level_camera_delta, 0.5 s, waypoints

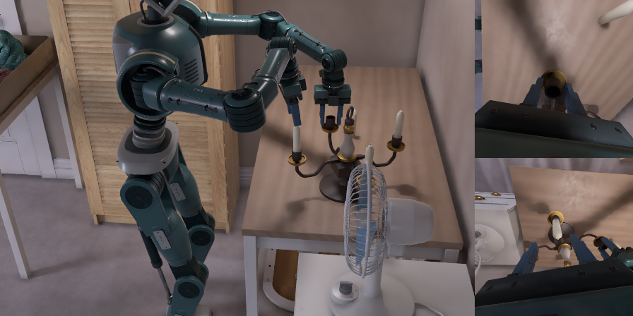R 133 829 1497, 17 99 2, -14 0 99, 64. L 268 962 1693, 0 100 0, 100 0 -2, 42. Base. Camera 1940, -2 54 84, 100 3 0

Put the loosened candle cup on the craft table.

R500500500500500500500 L499500500500619500500 B500500500
